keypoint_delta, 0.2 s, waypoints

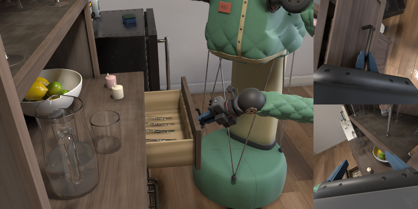R -170 155 1150, -25 44 -86, -96 3 29, 110. L 130 646 1021, -74 56 38, 61 79 3, 10. Camera 707, -3 49 87, 100 5 0

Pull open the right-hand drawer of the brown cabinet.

R500500500501500500501500500 L550499501496494499508509500
